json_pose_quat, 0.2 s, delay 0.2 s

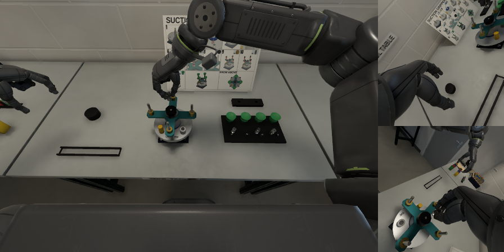R 417 60 206, -1 -1 -100, -15 99 -1, 7, tips 12 30 105, 20 50 106, 5 50 106, -8 35 50, -18 34 45. L 381 400 222, 0 0 -100, -91 42 0, 64, tips 12 -1 105, 20 -78 105, 5 -78 105, -9 -34 56, -18 -33 50. Base. Head 0 57. Camera 123 2 494, 54 0 -84, 0 -100 0
{"right": {"position": [0.417, 0.060, 0.206], "rotation": [0.005, 0.075, -0.997, 0.004], "gripper": 0.007, "thumb": [0.012, 0.030, 0.105], "index": [0.020, 0.050, 0.106], "middle": [0.005, 0.050, 0.106], "ring": [-0.008, 0.035, 0.050], "little": [-0.018, 0.034, 0.045]}, "left": {"position": [0.381, 0.400, 0.222], "rotation": [0.001, 0.538, -0.843, -0.001], "gripper": 0.064, "thumb": [0.012, -0.001, 0.105], "index": [0.020, -0.078, 0.105], "middle": [0.005, -0.078, 0.105], "ring": [-0.009, -0.034, 0.056], "little": [-0.018, -0.033, 0.050]}, "base": [0.000, 0.000, 0.000], "head": [0.001, 0.999]}

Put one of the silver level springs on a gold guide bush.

{"right": {"position": [0.419, 0.132, 0.195], "rotation": [0.001, 0.129, -0.992, 0.001], "gripper": 0.000, "thumb": [0.013, 0.037, 0.103], "index": [0.019, 0.047, 0.105], "middle": [0.005, 0.047, 0.104], "ring": [-0.008, 0.035, 0.049]}, "left": {"rotation": [0.001, 0.538, -0.843, 0.000], "gripper": 0.065, "index": [0.019, -0.078, 0.105]}}
